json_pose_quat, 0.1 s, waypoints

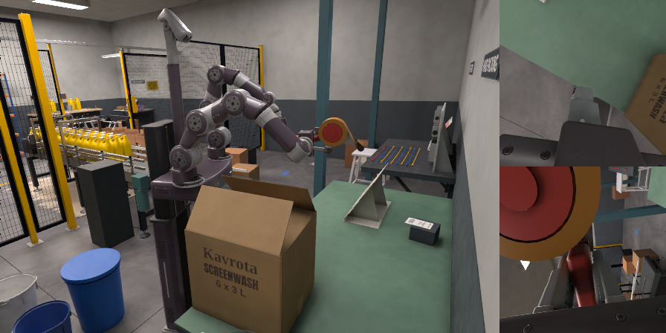R 537 -2 564, 16 99 2, 5 1 -100, 26. L 398 189 501, 34 0 -94, -1 -100 0, 0. Base. Camera 590 -1216 806, -25 93 -29, 97 25 -3
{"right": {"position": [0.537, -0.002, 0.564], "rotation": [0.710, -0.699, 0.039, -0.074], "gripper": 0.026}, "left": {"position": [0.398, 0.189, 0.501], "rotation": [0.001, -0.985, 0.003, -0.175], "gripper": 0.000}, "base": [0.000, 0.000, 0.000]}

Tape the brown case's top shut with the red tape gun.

{"right": {"position": [0.528, -0.014, 0.564], "rotation": [0.706, -0.706, 0.035, 0.032], "gripper": 0.000}}
